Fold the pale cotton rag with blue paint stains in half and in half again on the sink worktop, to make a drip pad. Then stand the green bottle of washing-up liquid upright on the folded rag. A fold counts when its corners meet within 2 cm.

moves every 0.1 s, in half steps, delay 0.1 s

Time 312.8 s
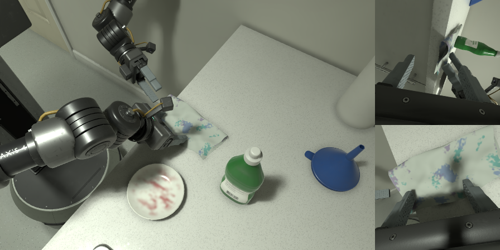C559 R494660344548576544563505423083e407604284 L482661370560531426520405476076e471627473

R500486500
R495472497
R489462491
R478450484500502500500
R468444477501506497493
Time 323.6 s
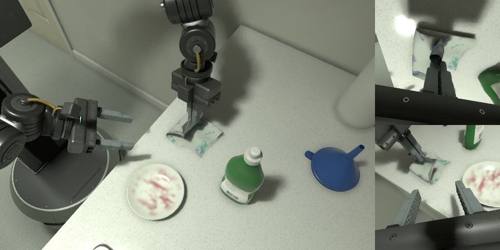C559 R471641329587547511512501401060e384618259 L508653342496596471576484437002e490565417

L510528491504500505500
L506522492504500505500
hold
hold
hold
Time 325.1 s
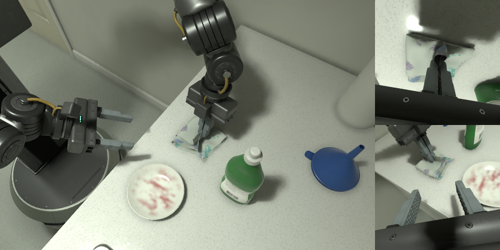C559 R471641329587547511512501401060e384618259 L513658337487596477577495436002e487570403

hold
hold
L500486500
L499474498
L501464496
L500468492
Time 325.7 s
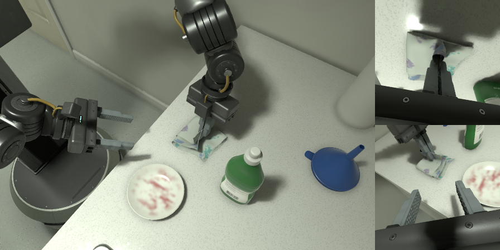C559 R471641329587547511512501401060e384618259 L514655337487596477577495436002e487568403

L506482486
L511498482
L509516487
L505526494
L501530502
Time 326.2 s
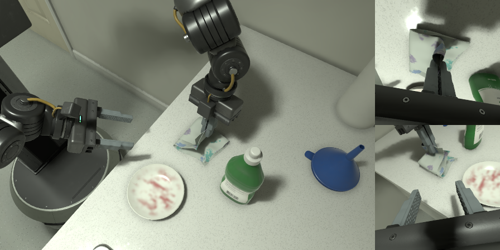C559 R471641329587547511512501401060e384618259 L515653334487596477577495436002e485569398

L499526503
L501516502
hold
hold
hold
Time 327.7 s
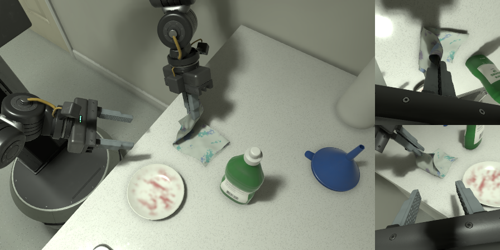C559 R471641329587547511513501401060e384618259 L505646344523585453566451443002e490564436

L459520536471500459500
L460524533471500461500
L464530532474502464500
L463536530475502468500
L469536528481500472500
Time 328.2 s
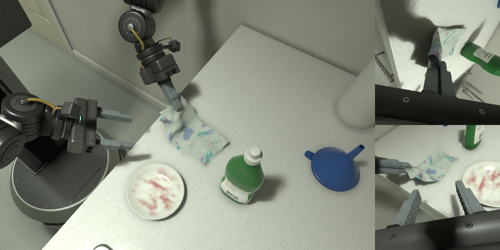C559 R471641329587547511513501401060e384618259 L495651352546561435545421458002e490584454

L479528525485498479500
L481520520489500485500
L486514517492500488500
L493508511495500491500
L499504504
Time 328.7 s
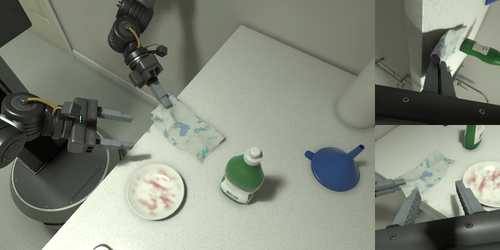C559 R471641329587547511513501401060e384618259 L489657358553548430534412466002e484606464

hold
hold
hold
hold
hold
L501486496501500504500
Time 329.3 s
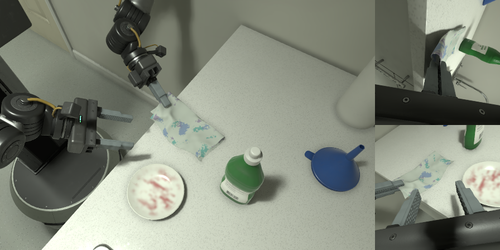C559 R471641329587547511512501401060e384618259 L489657358554547430533412466002e483607465

L501470491505500509500e523422480
L505456488509502514500
L510454486514502519500
L520460483520500525500
L531468480527498532500e514358418
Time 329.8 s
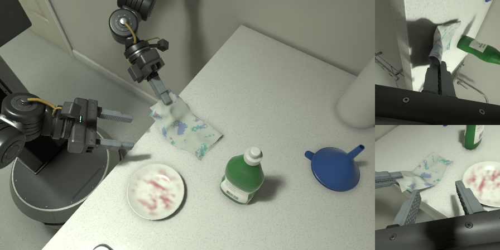C559 R471641329587547511512500401060e384618259 L492648354545559434544420459002e489582456

L540472475530496537500e504382419
L541474471531496541500e498410427
L540478467531498541500e496428426
L539484463529500539500
L538496461526500536500
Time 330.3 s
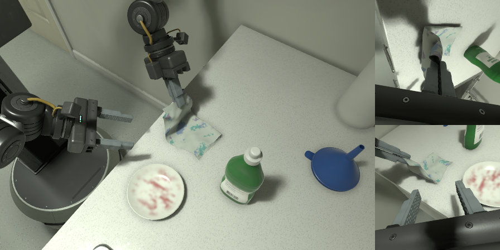C559 R471641329587547511512500401060e384618259 L500643347525583450564447444002e489561439

L538508461523500535500
L536518462523500533500
L537524463522500531500
L530526470518500526500
L523526474515500521500
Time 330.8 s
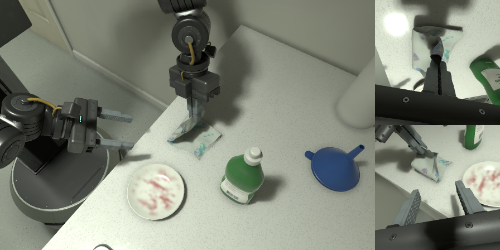C559 R471641329587547511512501401060e384618259 L509647338501594467574477437002e489561418

L516528483510500514500
L513528488507500510500
L510530491504500507500
L510532491504500507500
L508532493506500505500
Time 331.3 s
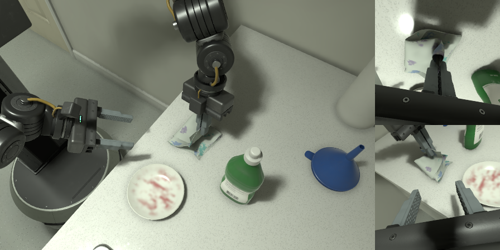C559 R471641329587547511512500401060e384618259 L513654335492596473576488436002e488567406

L506528494504500505500
L503518497503500503500
hold
L500500500
hold
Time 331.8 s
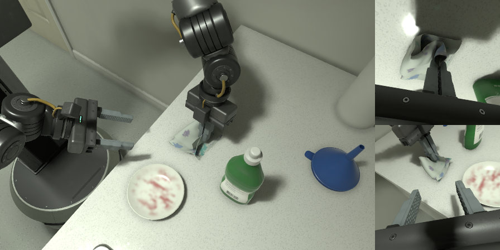C559 R471641329587547511512500401060e384618259 L513658334490596475576492436002e487570402

hold
R515504502499494503494 L501500502
R532508503498488507480 L500500506
R557514503495480512500 L501500510
R575518504494472514473 L501500510
R588522506493468517500 L500498508
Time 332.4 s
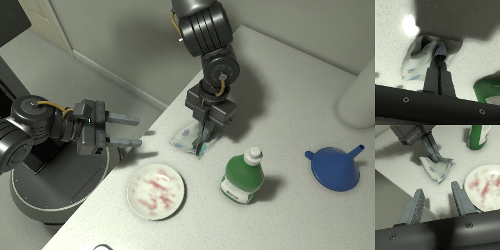C559 R479643329583552518522499402034e388614261 L513658335490596475576491436002e487570403

R586524507493468519491 L500498506
R576522508493470517500 L499500504
R563522508494474514491
R554524511496478514500
R549522510495480512500
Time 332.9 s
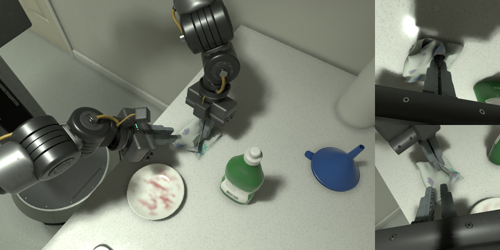C559 R497649331569564534545499411008e400606272 L514658337490596475576492436002e488570404

R541520510497482509500
R532516509496486508500
R518510505 L500498500
R507502502498498501503
R499498498500500500503
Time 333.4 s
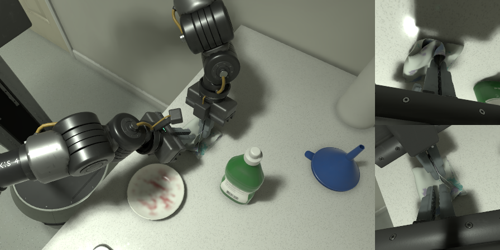C559 R505653333560569539555500416008e406602281 L514658337490596475576492436002e488570404

R499498498500500500503
R499500498500500500496
hold
hold
R500498500
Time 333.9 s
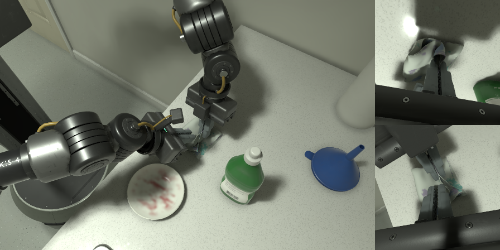C559 R505653333560569539555500416005e406602281 L514658337490596475576492436002e488570404

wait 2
R501510502
R499522504
R499530504
R499528504
R499522503
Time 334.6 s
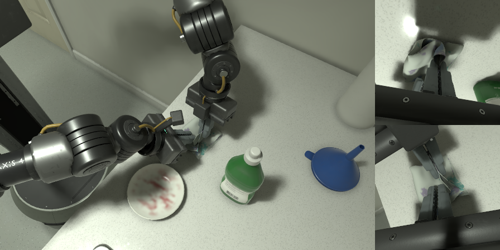C559 R505657333560569539555500416005e406604282 L514658337490596475576492436002e488570404

R499514503
R500508500
R500508500500500500497
R500506500
L500500500500500500514
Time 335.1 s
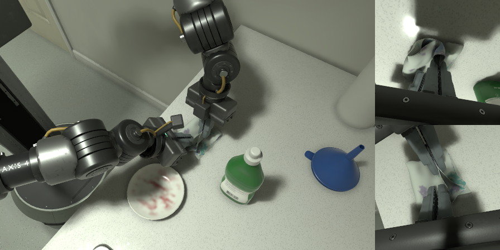C559 R505660334560569539555500416005e406606283 L514658337490596475576492436002e488570404

R500502500500500500509 L503500497
L508498493500500500528
L513498488
L517496486
L520496483
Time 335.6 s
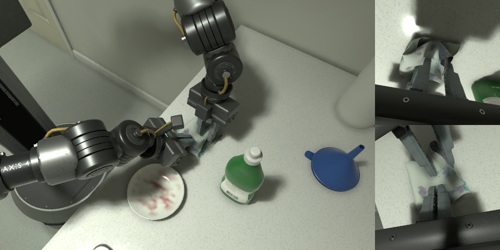C559 R505660334560569539555500416003e406606283 L516658335490596475576492436030e487570401

L524496482
L523496480
L524494482
L522490483
L521482485500500500497
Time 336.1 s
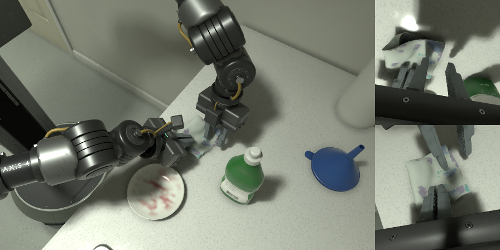C559 R505660334560569540555500416003e406606283 L521656331490596475576492436030e484572392

L515468495
L511456507500500500494
L501448523499500498500
L490454536496500495491e519444574
L474468550493498492500e530448610
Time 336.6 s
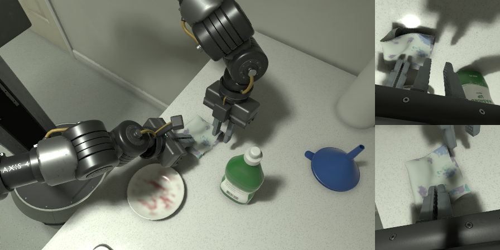C559 R505660334560569540555500416003e406606283 L523648332490596475576491436016e484565396

L459486559493500490495
L454498556493500490500
L458504548493500492500
L464510534
L473512521
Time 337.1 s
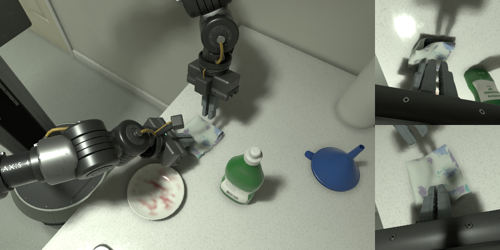C559 R505660334560569539555500416003e406606283 L514645345498595470576481437006e489561421

L484508509
L493504504501500502503
L498502501500500500503
L500500500500500500503
hold
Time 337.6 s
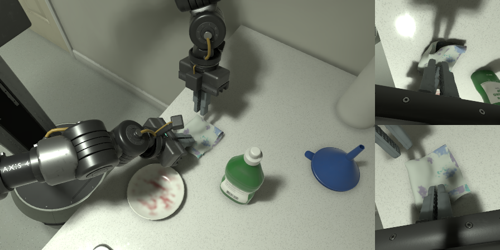C559 R505660334560569540555500416003e406606283 L511647347498595469576481437009e489561423

hold
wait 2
L500500500500500500503
L500500500500500500503
L500500500500500500495
hold
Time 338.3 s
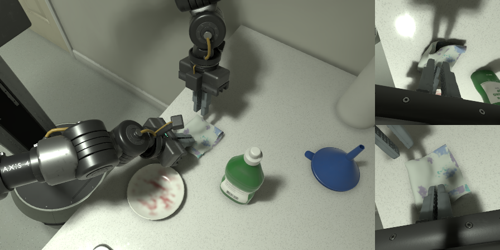C559 R505660334560569540555500416003e406606283 L511647347498595469576481437004e489561423

L500502500
L500506500503502503500
L499510498507502508500
L499516498511502515500
L499522498512500517500
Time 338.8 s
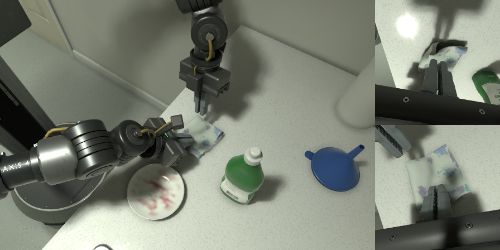C559 R505660334560569539555500416003e406606283 L511648347493596473576487436004e489562419

L499524498511500515500
L499524503507500510500
L494524506
L490526509
L490524507
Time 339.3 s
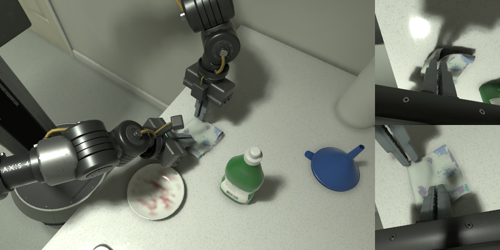C559 R505660334560569540555500416003e406606283 L511654347485597478576497435004e489566414

L490524507
L492522507500500500497
L494520508
L495516506
L497514503500500500507
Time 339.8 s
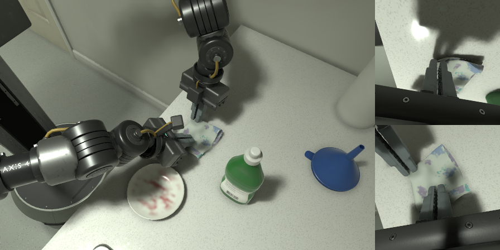C559 R505660334560569540555500416003e406606283 L509659349486597478576497435000e490569416

L498512501
L500512500
L500508500
L500502500
L500490500
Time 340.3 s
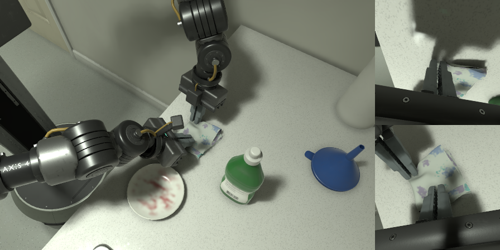C559 R505660334560569540555500416003e406606283 L508662349486596478576497435004e490570416

L500480500
L502468499e496476499
L504460499e493468498
L506450498
L506444498
